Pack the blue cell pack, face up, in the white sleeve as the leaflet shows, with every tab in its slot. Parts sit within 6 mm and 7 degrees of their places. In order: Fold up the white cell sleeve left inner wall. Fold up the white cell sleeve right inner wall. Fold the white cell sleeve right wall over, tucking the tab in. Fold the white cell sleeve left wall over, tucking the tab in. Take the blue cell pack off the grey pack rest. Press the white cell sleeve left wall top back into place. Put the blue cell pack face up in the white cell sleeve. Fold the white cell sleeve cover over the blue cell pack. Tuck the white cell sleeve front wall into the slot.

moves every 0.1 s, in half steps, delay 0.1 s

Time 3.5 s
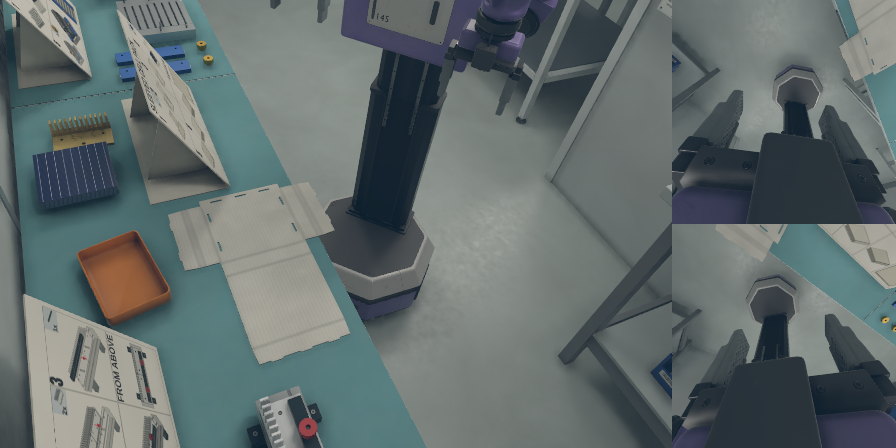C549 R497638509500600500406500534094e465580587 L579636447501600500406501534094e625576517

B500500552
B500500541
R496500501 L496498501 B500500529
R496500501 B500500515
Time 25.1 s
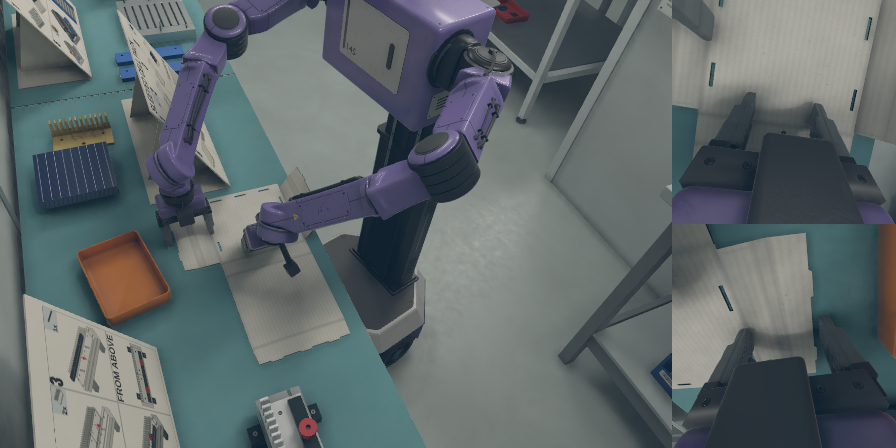C549 R440741446506600503408507460081e454656521 L478738443479586546591501541066e553638405

hold
R500502500
hold
R500502498
R502502498
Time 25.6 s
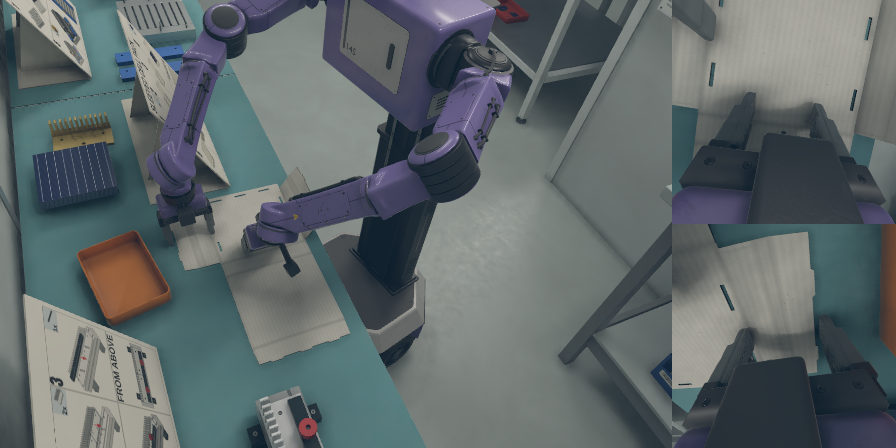C549 R440741446506600503408507461081e453656521 L478738443479586546591501541066e553638405

hold
R502502500
hold
R500502500
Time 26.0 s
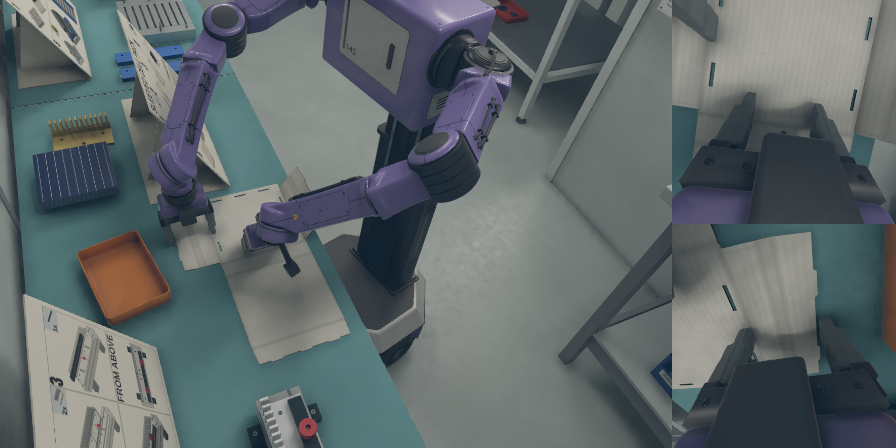C549 R441741446506600503408507461081e453656521 L478738443479586546591501541066e553638405

R500502500
hold
R502502500
hold
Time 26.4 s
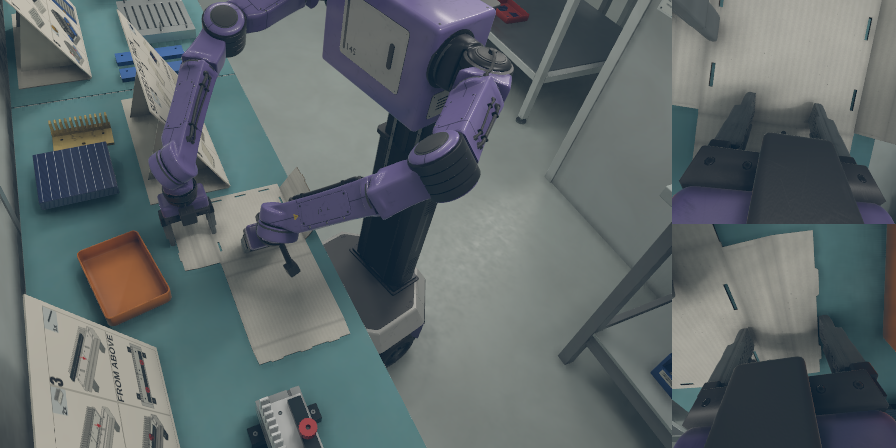C549 R441741447506600503408507461081e453656521 L478738443479586546591501541066e553638405

hold
R500502498
R502502498
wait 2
R502500498
hold
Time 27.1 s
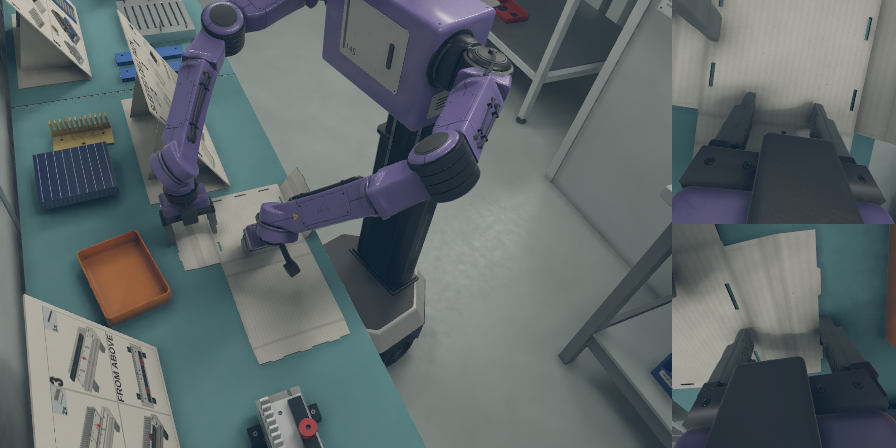C549 R441741447506600503408506461082e452655522 L478738443479586546591501541066e553638405

R498502498
hold
hold
hold
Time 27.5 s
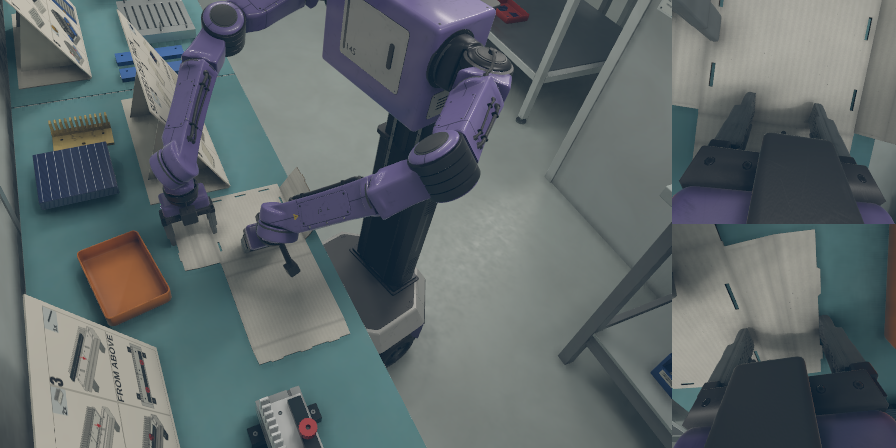C549 R441741447506600503408507461081e452655522 L478738443479586546591501541066e553638405

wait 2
R500502498
R502500498
R504500501
R504498501
R504496501500500500497
R502494500
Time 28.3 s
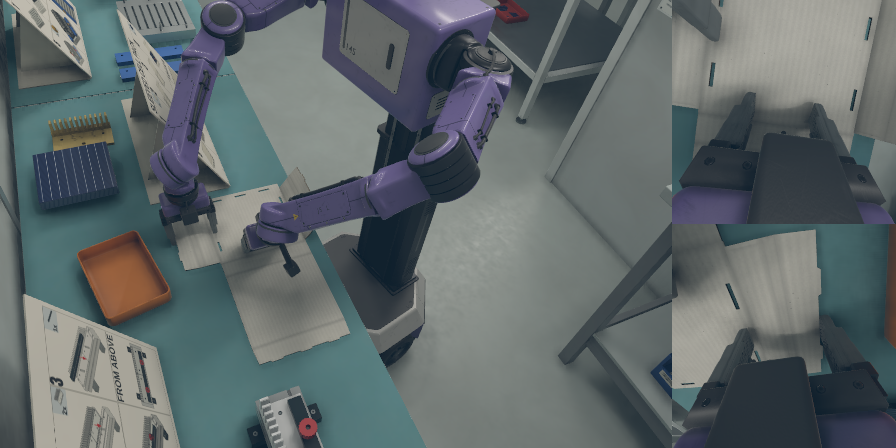C549 R441740447506600503408506461082e452654522 L478738443479586546591501541066e553638405

R504492501
R506490501 L500514500
R508486501
R508484501
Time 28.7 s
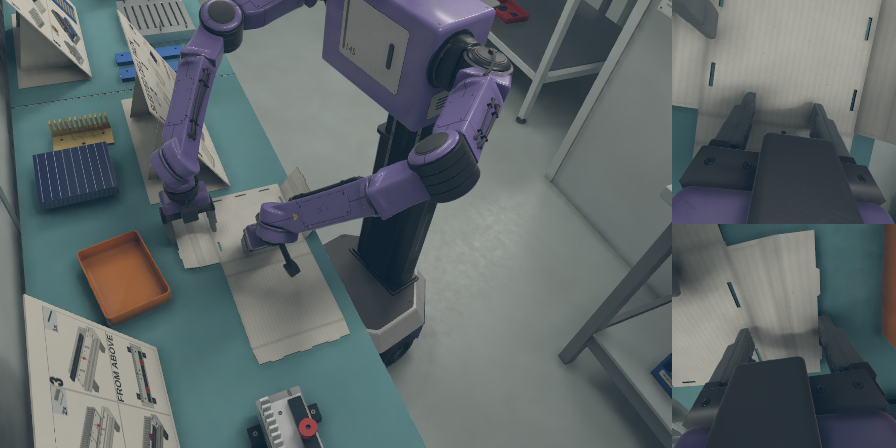C549 R441739447505600502408505461080e451653523 L478738443479586546591501541066e553638405

R510482502
R512482502
R513482504
R508484503
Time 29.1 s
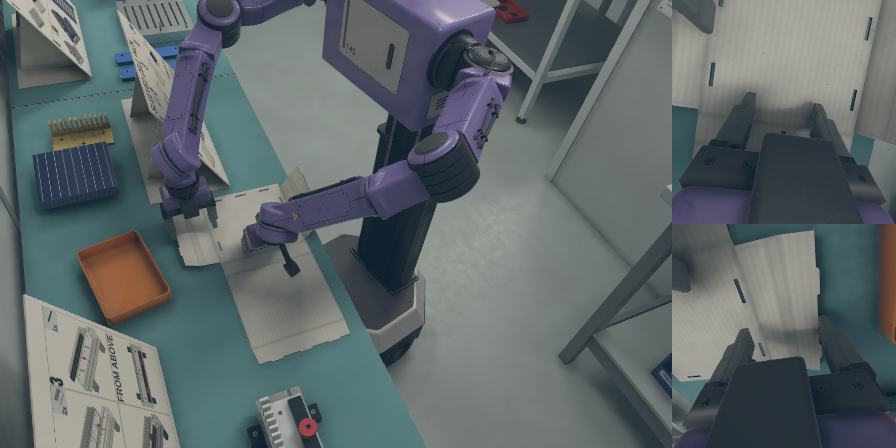C549 R443736447505600502408506461079e450651523 L478738443479586546591501541066e553638405

R504490503
R502494500
R500496500 L502516500
hold
